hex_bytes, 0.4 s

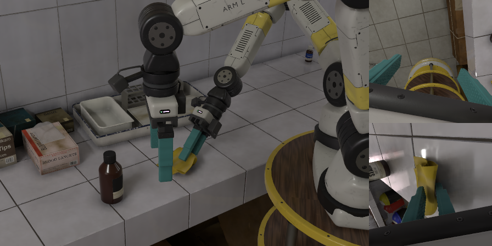R 19 817 1284, -47 68 -57, 43 74 52, 21. L -36 549 863, 0 100 0, -18 0 98, 110. Camera 841, 1 48 88, 100 -2 0

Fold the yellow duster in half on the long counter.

8036D66E97B97F5805FFF800801800800800801000
